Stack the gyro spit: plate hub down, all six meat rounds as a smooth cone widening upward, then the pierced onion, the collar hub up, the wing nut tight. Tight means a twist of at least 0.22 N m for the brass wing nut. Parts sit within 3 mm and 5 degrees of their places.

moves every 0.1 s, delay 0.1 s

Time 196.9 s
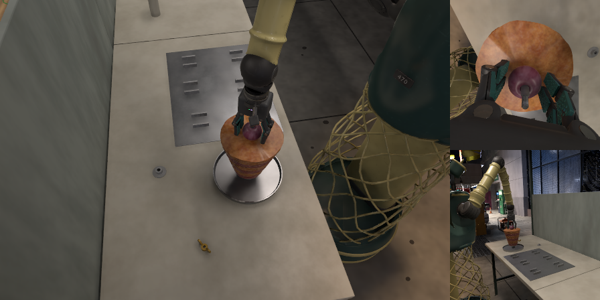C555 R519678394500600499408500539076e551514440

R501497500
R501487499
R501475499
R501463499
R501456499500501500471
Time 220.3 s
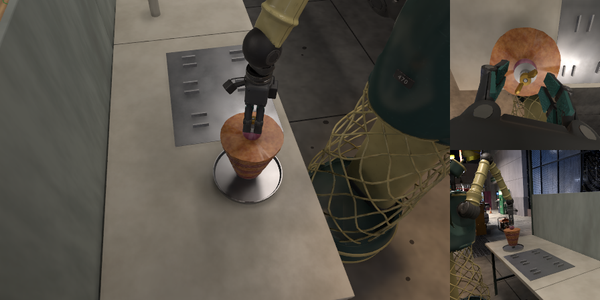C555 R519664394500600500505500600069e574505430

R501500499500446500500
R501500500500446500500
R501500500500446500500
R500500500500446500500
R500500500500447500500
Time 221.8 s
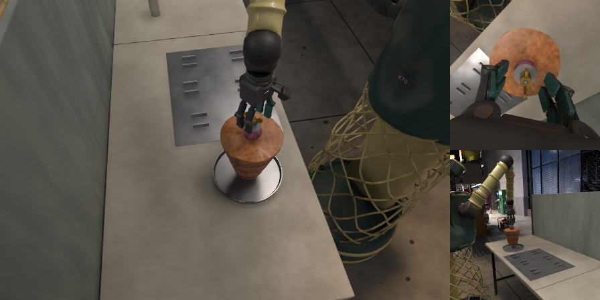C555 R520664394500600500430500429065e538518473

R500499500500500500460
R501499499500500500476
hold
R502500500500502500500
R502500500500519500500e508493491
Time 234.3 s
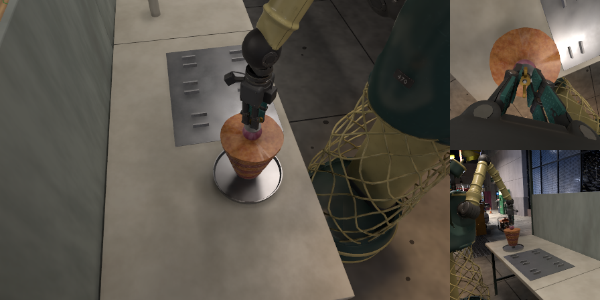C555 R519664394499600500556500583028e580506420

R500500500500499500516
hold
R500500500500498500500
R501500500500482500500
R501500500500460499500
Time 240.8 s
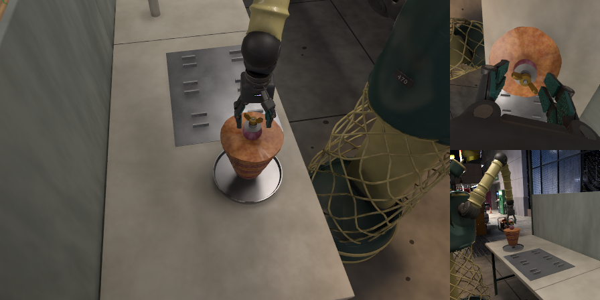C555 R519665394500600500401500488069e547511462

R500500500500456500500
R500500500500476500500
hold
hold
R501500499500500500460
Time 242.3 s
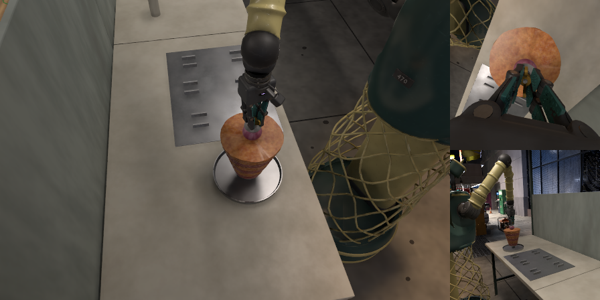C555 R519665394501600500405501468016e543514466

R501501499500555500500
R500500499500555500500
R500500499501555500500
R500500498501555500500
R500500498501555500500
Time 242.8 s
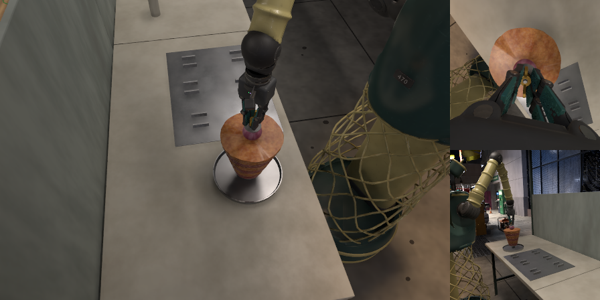C555 R519665394500600499424501565016e558507448

R500500499501555500500
R500500499501554500500
R500500499501555500500
R500500499501554500500
R500500499501545500500
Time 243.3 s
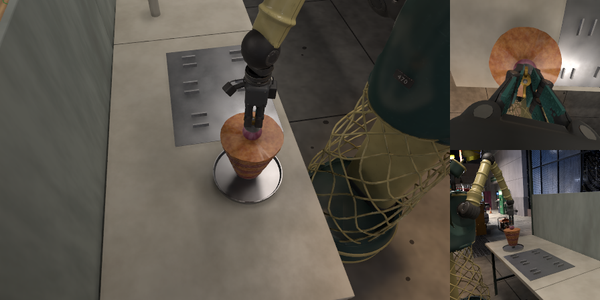C555 R519665394500600499519501598016e573505429

R500500499501524500500
hold
hold
R500500499500499500540
R500500499500499500540
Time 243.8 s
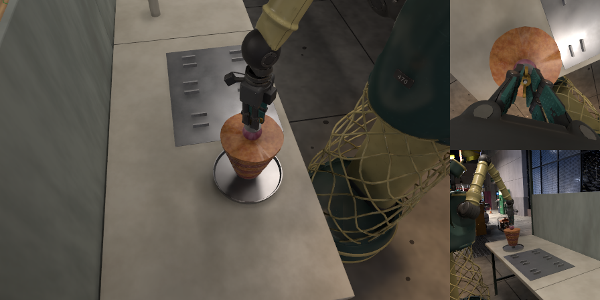C555 R519665394500600500558500581016e579506420

R500500500500499500540
R501500500500500500532
hold
hold
R500500500500498500500
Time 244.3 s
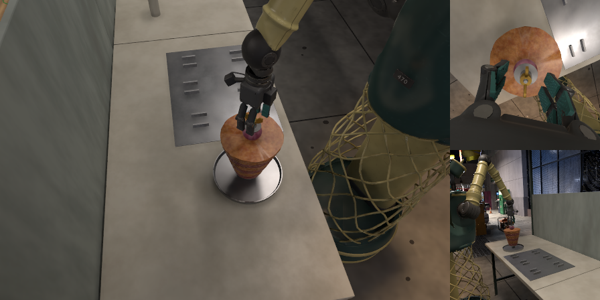C555 R519665394500600499558501581069e580506420

R500500500500481500500
R500499501500459500500
R500499501500448500500
R500500501500445500500e473498535
R501500500500446500500
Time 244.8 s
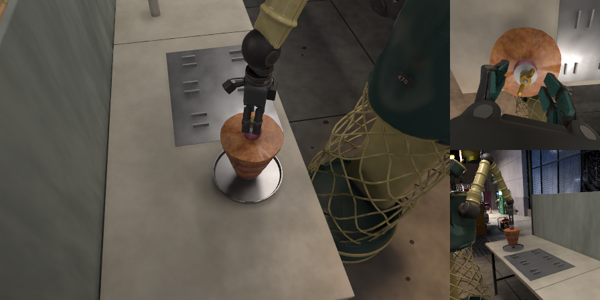C555 R519664394500600499510501599069e573505430

R501500499500446500500
R501500500500445500500
R500500501500447500500
R500500500500446500500e471509536
R500500499500446500500
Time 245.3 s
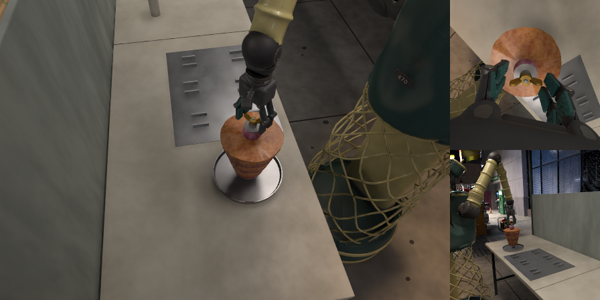C555 R519665394500600500419500559069e558507448

R500500500500447500500
R500500500500447500500
R500500500500446500500
R500500500500448500500
R500500500500465500500e479516524
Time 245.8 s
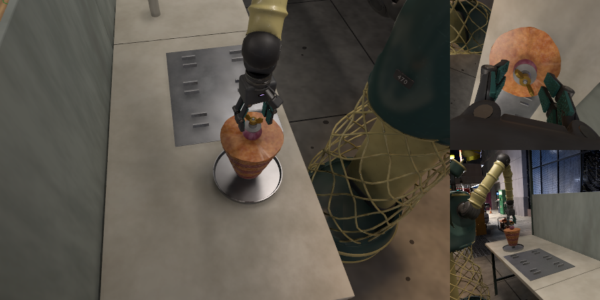C555 R519664394500600500409500459069e542515468

R500500499499487500500
R501500499
R502500499500501500460
R501499500500501500460
R500500500500500500460
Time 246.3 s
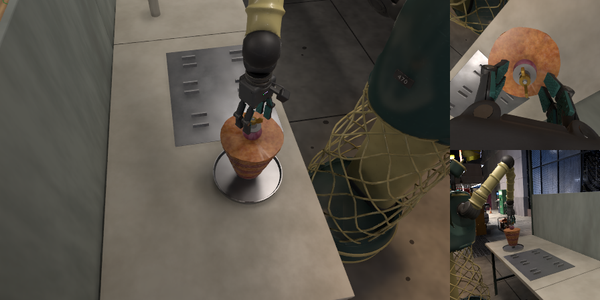C555 R519665393500600500426500433068e536519474

R500500500500500500460
R500500500500500500472
hold
R501500500500502500500
R501499500500519500500
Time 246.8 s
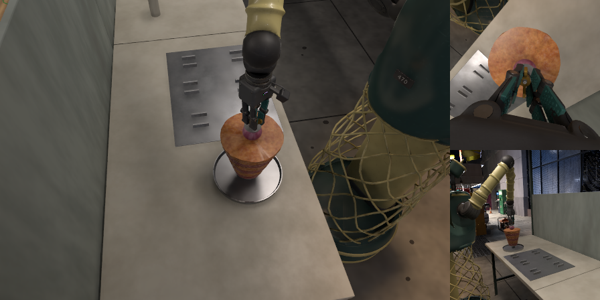C555 R519665394500600500426500433017e536519474

R501499500500541500500
R501499500501553500500
R502499500501555500500
R502500500501555500500
R502500500501555500500
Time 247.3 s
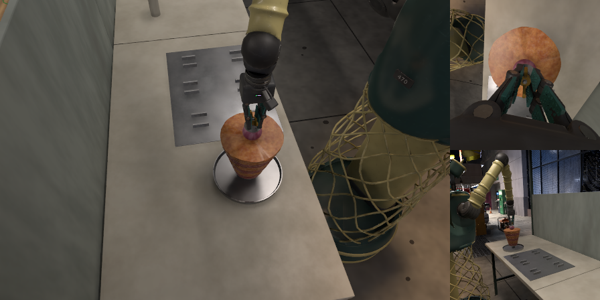C555 R519665394500600499400500498016e548511461

R502500500501556500500
R502500500500556500500
R502500500500556500500
R502500500500555500500e527496467
R503500500501555500500
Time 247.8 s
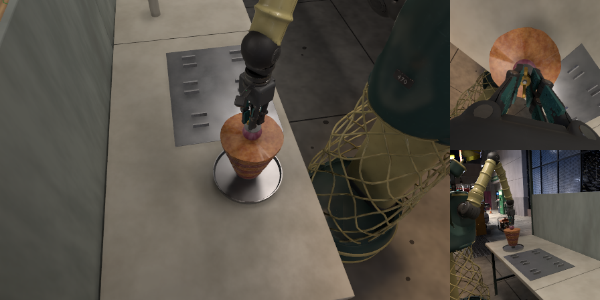C555 R519665394500600499449501586016e563506441

R503500500501556500500
R503500499500556500500
R502500499500554500500
R502500499500537500500
R502500499501515500500
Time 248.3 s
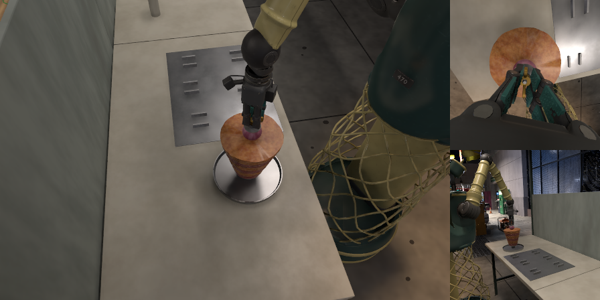C555 R519665394500600499547501588016e577506424

hold
hold
R500500500500500500500
hold
hold
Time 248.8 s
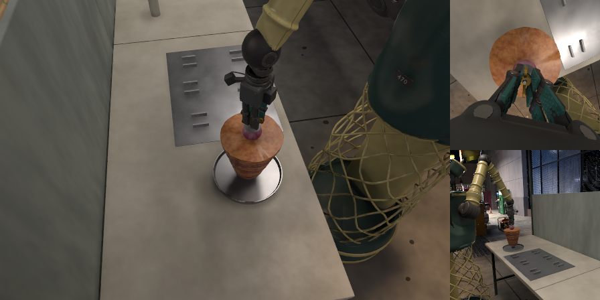C555 R519665394500600500558500581016e580506421

hold
R501500500500500500540
R501500500500500500540
R500500499500500500540
R500500499500500500524
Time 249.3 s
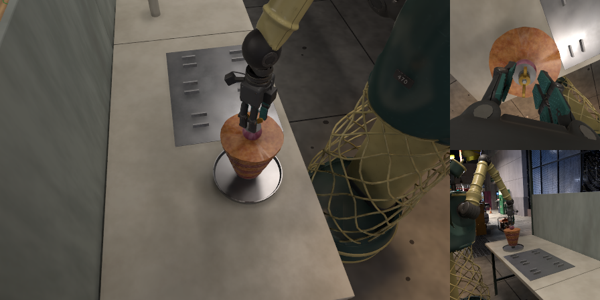C555 R519665394500600500558500581056e580506421

R500500500
hold
R500500500500495500500
R501500500500475500500
R501501500500455500500
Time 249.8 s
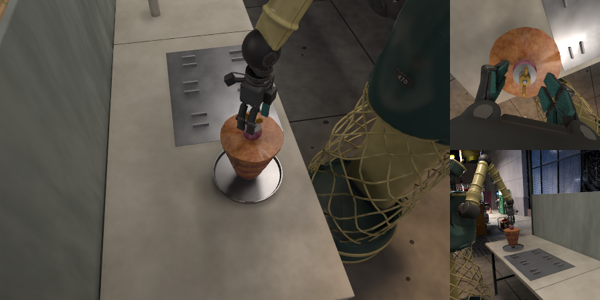C555 R519665394500600500551500586069e579506421

R500501500500447500500
R499500500500446500500
R500499500500446500500
R501499499500446500500
R501500500500446500500
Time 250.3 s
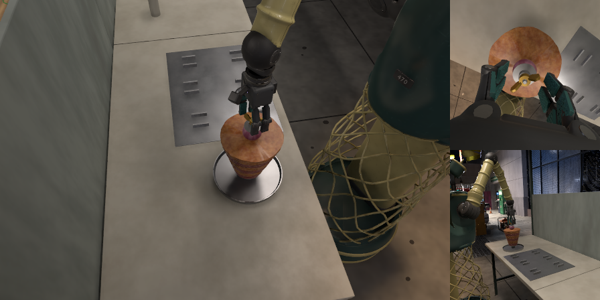C555 R519665394500600500454500589069e566505438

R500500501500446500500
R500500500500447500500
R500500500500446500500e470512536
R501500500500446500500
R501500500500446500500
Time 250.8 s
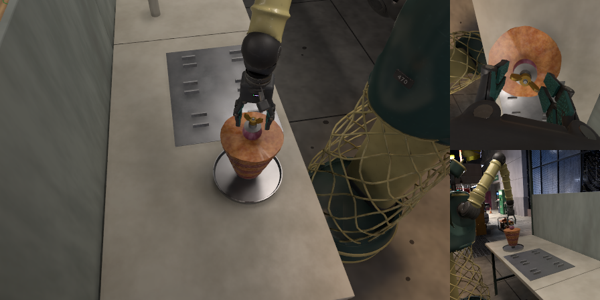C555 R519665394500600500400500505069e551509456

R501500500500447500500
R500500499500452500500
R500500499500472500500e483514520
R500500499500492500500
R501500500500499500500
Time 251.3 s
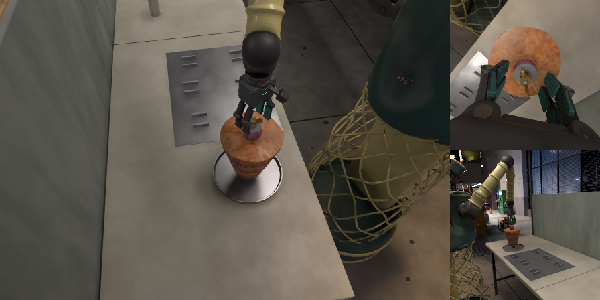C555 R519665394500600500425500434069e537518473

R501500499500500500460
R500500500500501500460
R500500500500501500460
R501500500500500500460
R501500500500500500469
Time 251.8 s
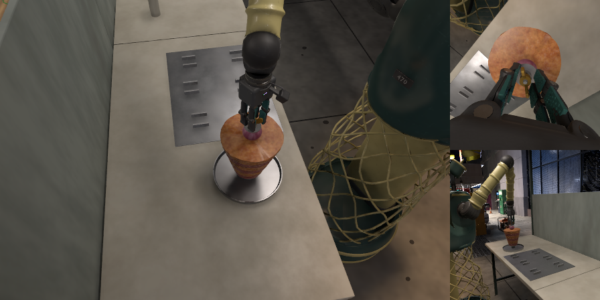C555 R519665394500600500425500434022e537519473

R501501500
R501501500500505500500
R501501500500525500500
R501501501500546500500
R501501500500555500500
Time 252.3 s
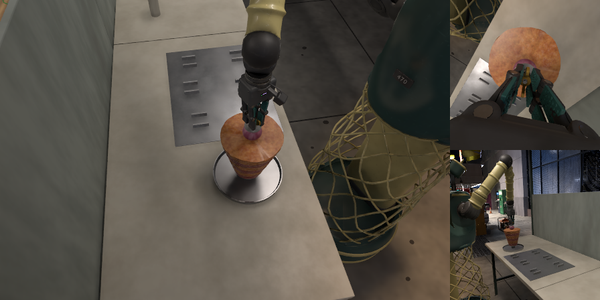C555 R519665394500600500411500455016e539516470

R501501500500556500500
R501501500500555500500
R501501500501556500500
R501501500501556500500
R501501500501556500500
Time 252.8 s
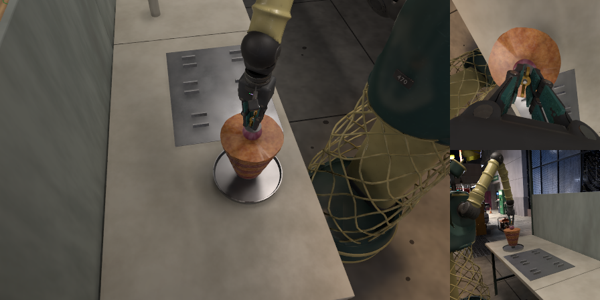C555 R519665394500600499416501554016e555508451

R501501501500556500500e525495466
R500501501500557500500
R500501501500555500500
R501501500500556500500
R501501500500556500500
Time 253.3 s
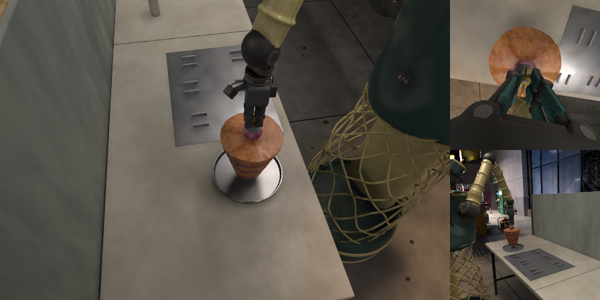C555 R519665394500600499505501600016e570505433

R501501500501550500500
R501501500501530500500
R501501500500511500500
R500500501500499500500
hold
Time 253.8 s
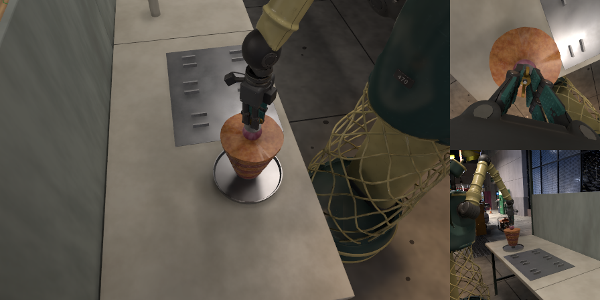C555 R519665394500600500558500582016e580506420

hold
R500500500
hold
R500500500500500500529
hold
hold
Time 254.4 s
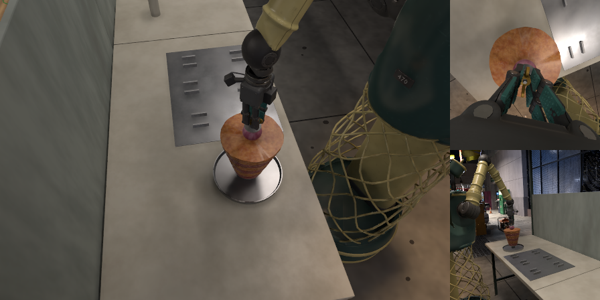C555 R519665394500600500556500583019e579506421

hold
hold
R501493500
R501484500
R501474501
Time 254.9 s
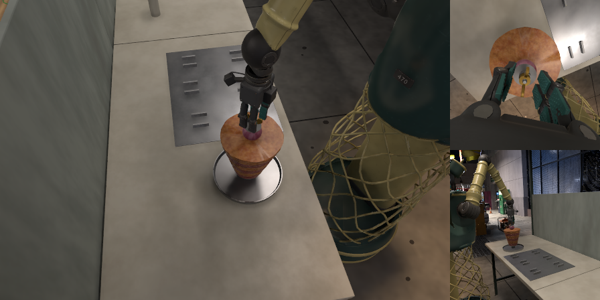C555 R519664394500600500556500583045e580506421

R503467502
R506462503
R510460504
R512463503e529485521
R512471501e518487525
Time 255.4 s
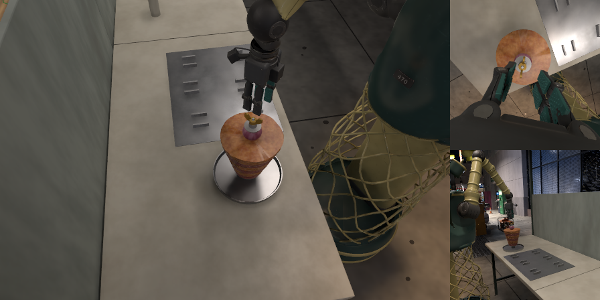C555 R522645395499600500556501583045e595498428

R509479501e512491520
R506485501
R504493500
R502498499
hold
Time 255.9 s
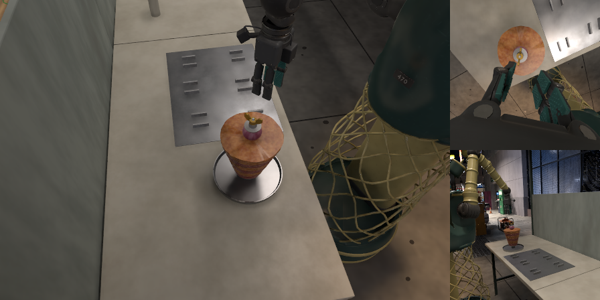C555 R526635396499600500556500583045e603493437

hold
hold
hold
hold
hold
